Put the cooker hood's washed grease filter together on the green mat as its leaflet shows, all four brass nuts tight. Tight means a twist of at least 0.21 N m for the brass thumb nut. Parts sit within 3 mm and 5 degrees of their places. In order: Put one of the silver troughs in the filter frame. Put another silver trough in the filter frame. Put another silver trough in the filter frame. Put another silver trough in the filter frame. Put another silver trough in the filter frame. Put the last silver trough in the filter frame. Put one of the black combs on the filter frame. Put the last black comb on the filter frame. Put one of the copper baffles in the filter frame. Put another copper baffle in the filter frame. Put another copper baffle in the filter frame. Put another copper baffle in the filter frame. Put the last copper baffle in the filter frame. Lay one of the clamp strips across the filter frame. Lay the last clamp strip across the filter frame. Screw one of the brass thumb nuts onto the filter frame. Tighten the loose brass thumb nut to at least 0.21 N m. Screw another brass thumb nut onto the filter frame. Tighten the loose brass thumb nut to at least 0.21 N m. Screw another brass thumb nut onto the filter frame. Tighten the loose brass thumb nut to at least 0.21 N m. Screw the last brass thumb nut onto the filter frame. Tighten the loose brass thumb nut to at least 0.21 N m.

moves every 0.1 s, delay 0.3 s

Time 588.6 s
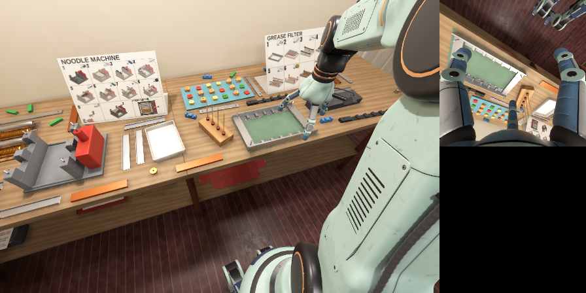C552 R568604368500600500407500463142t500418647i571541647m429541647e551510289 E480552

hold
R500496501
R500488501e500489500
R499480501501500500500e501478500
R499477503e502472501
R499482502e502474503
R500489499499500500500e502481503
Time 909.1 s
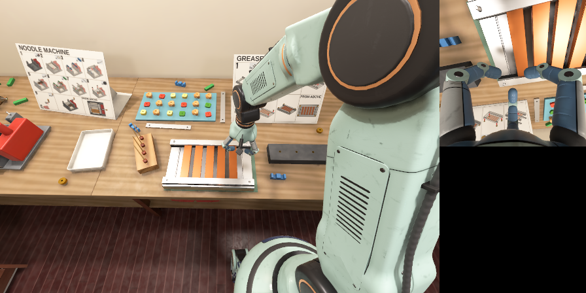C557 R522645349499600500421500562042t500471633i525514633m475514633e541518295 E500557

R555499524501478499500
R556499523500478499500
R555500523500478499500
R555500524501478499500
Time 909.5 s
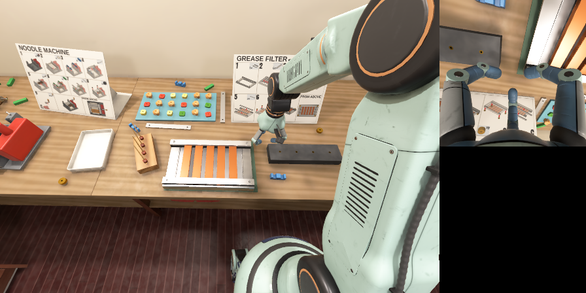C557 R546645360499600500405499532042t500471633i525514633m475514633e551520300 E500557

R555500523501478499500
R557500523500478499500
R556501524500478499500
R556501524501478499500
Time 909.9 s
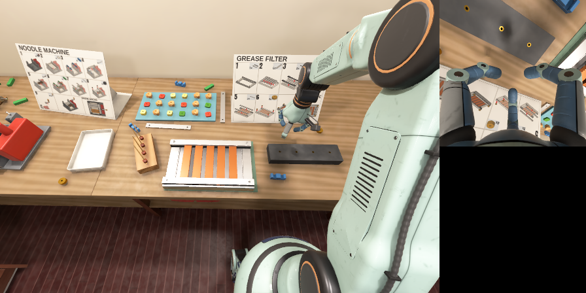C557 R570645370500600500400500499042t500471633i525514633m475514633e562525306 E500557

R555502523501478500500
R555504523500478500500
R551510521500479499500
R543516518501481499500
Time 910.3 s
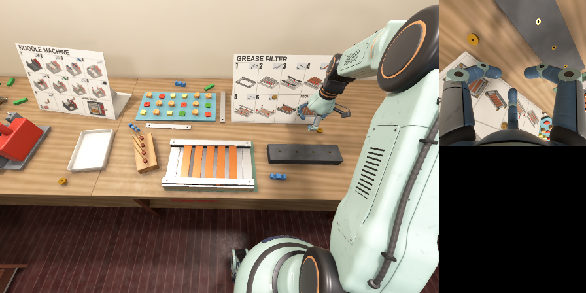C557 R594645381500600500406500466042t500471633i525514633m475514633e574534312 E500557

R525522510501487499500
R507523503501493499500
R499515501
hold
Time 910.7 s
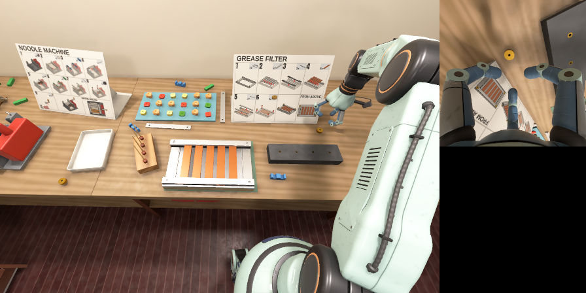C557 R616649390500600499421499439042t500471633i525514633m475514633e585548319 E500557

R500501500
R500500499500500500500
R499502499
R498512499
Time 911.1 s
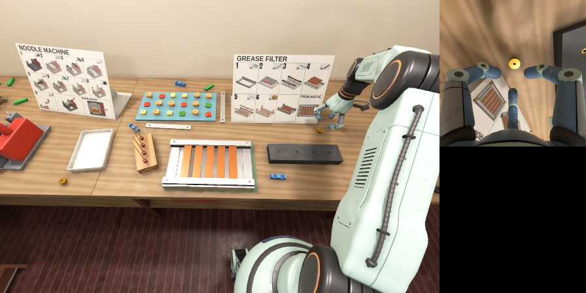C557 R618655392500600500425500434042t500471633i525514633m475514633e587552321 E500557

R497524499
R498529499500500501500
R498528499
R499524499
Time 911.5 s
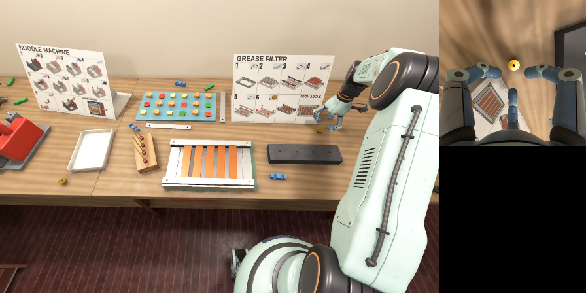C557 R617659391500600500425500434042t500471633i525514633m475514633e587553322 E500557

R500519499
R500515500
R500510500
hold
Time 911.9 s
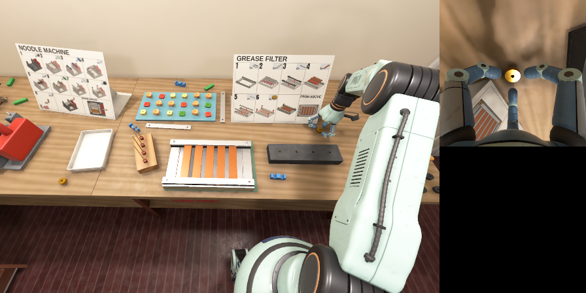C557 R617671391499600500425499434042t500471633i525514633m475514633e588559324 E500557

hold
R500500500t500507500i495497500m505497500
R500497500t500513500i490494500m510494500
Ri490494500m510494500
Rt500501499i496498498m504498498
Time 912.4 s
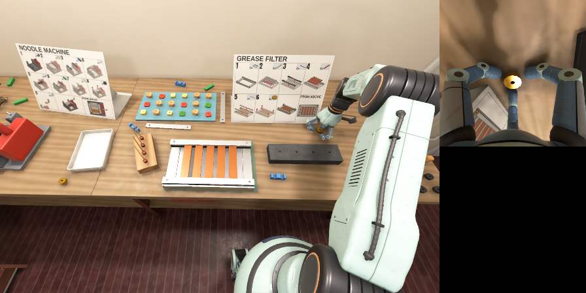C557 R617674391500600500425500434042t500471633i525514632m475514632e588561326 E500557

Rt500502496i494497494m506497494
Rt500505495i490495492m509495492
R500498500i492495494m508495494
R500495500t500507497i491495496m508495496
